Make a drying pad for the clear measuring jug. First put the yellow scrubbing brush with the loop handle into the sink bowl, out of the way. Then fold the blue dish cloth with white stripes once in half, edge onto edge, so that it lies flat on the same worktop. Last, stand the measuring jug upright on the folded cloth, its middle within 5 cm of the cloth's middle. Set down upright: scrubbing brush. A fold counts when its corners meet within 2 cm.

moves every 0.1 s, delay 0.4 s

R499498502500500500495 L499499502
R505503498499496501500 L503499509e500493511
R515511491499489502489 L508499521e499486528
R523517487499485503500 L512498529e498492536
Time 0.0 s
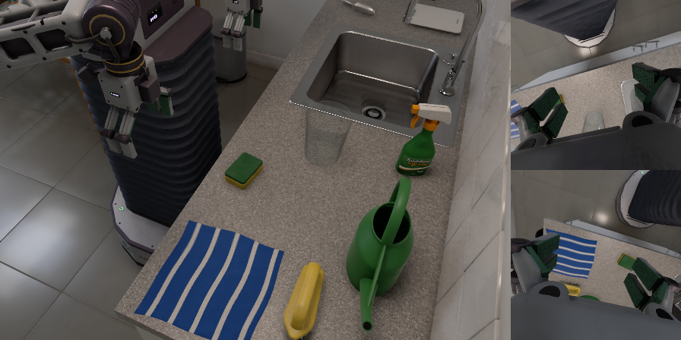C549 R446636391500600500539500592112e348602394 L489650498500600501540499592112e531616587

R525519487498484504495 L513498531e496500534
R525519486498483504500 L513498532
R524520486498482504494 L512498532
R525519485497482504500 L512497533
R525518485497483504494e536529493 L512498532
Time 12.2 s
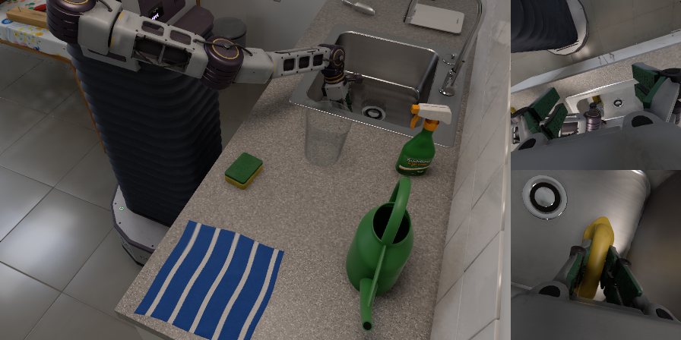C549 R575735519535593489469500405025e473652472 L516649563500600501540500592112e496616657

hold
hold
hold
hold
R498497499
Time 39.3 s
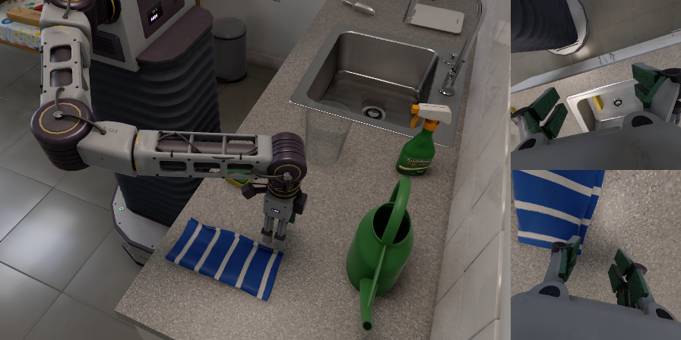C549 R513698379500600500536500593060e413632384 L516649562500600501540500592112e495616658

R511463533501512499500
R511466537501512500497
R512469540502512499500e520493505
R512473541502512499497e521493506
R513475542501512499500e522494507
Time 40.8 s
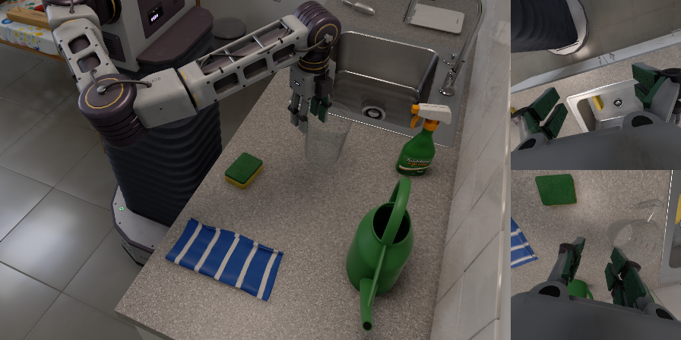C549 R530659432506600503582494557047e436624393 L516649562500600501540500592112e495616658

R499503500e501502501
R498500499
hold
hold
hold
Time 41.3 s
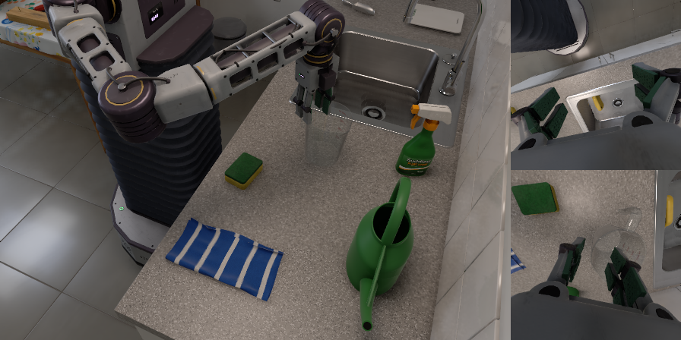C549 R534664442506600503583493556047e441625396 L516649563500600500540500592112e495616658

hold
R498499499
hold
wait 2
R499511499500500500496
R499524499500500500494
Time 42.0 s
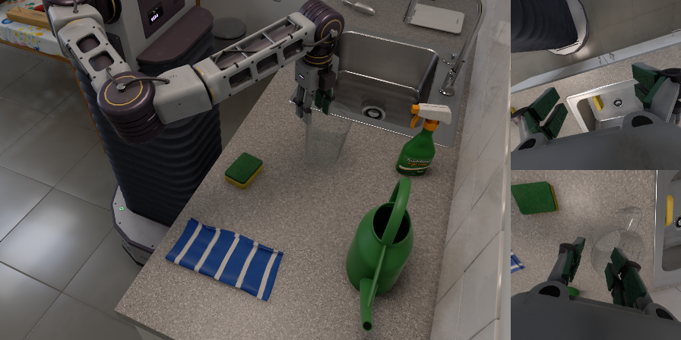C549 R534664442506600504583493556047e441625396 L516649562500600500540500592112e495616658

R498528498
R499524498
R499520499
R498516499
R498508499
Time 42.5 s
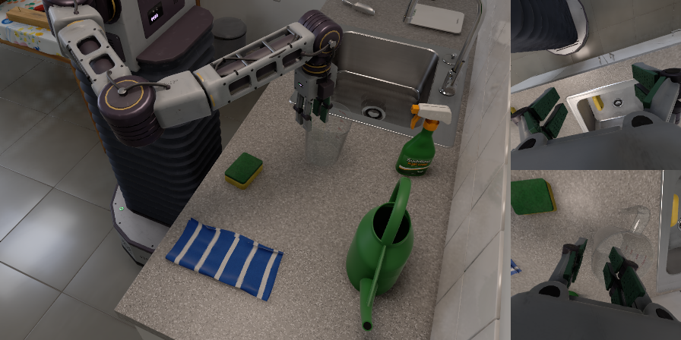C549 R533671442506600504583493556041e440628396 L516649563500600500540500592112e495616658

hold
hold
R499499500500500500460
hold
hold
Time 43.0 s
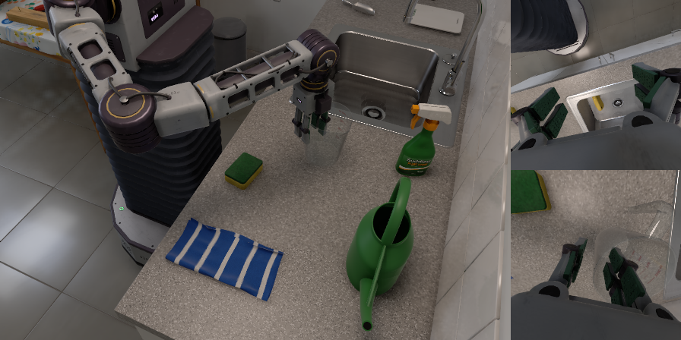C549 R533680441506600504583493556041e439632396 L516649562500600500540500592112e495616658

hold
hold
hold
R498493500
R498485500
R499479500e502491500
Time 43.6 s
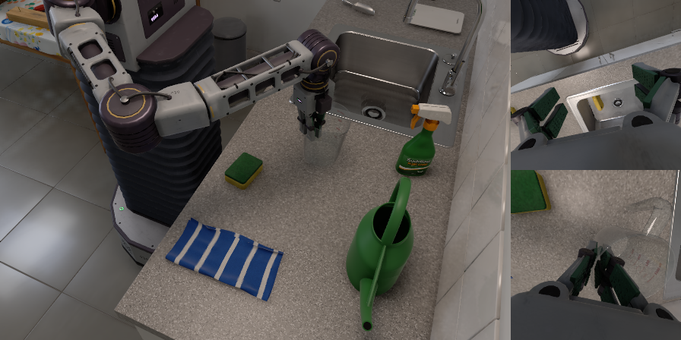C549 R534680442506600504583493556008e439632396 L516649562500600500540500592112e495616658

R499477500e504490501
R499482500e503493501
R499490500
hold
hold
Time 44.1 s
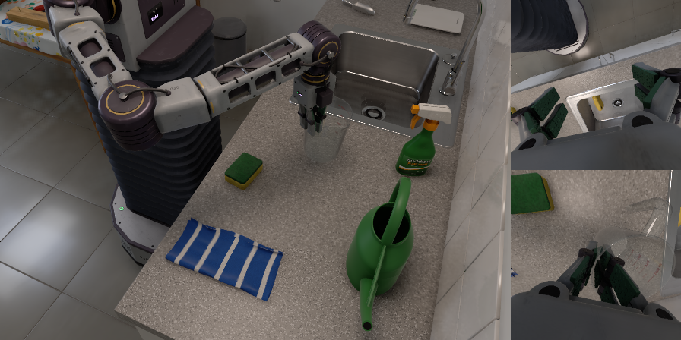C549 R534674442506600504583493556008e440630396 L516649562500600501540500592112e495616658

hold
R488494488
R478489475
R471487464
R468489462
R467492460e463495484
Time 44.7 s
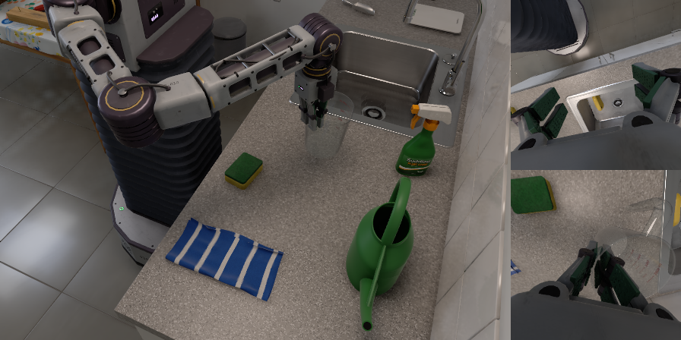C549 R534671441506600504583493556008e440628396 L516649562500600500540500592112e495616658

R468494461e463493486
R468496460
R468497461
R468498460
R468498461
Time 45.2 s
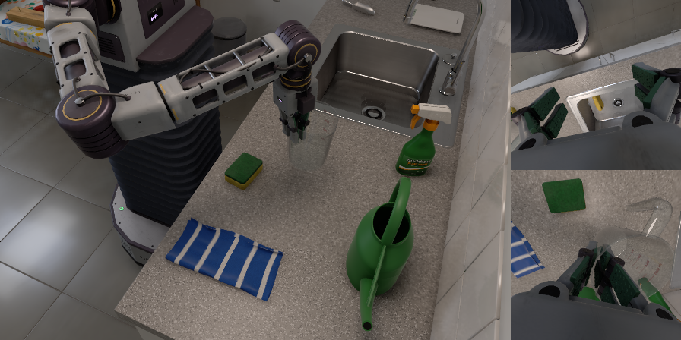C549 R520667424506600504583493556008e423626387 L516649562500600500540500592112e495616658

R468498462
R468498462
R467498460
R468497461
R468498461
